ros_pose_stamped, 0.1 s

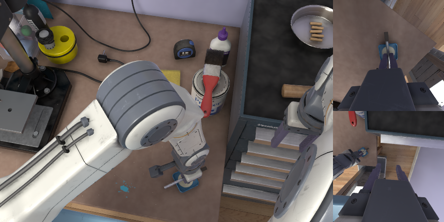R 568 -291 302, 0 0 -100, 0 -100 0, 45. L 537 -94 35, 0 0 -100, -81 -59 0, 7. Camera 294 -100 924, 44 10 -89, 19 -98 -1
right_pose: {position: {x: 0.5683, y: -0.2906, z: 0.3021}, orientation: {x: 1.000, y: -0.001, z: 0.001, w: 0.000}}
right_gripper: {position: 0.0449}
left_pose: {position: {x: 0.5368, y: -0.0938, z: 0.0354}, orientation: {x: -0.891, y: 0.453, z: -0.002, w: 0.001}}
left_gripper: {position: 0.0068}

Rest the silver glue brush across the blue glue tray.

left_pose: {position: {x: 0.5359, y: -0.0936, z: 0.0324}, orientation: {x: -0.891, y: 0.453, z: -0.002, w: 0.001}}
left_gripper: {position: 0.0041}
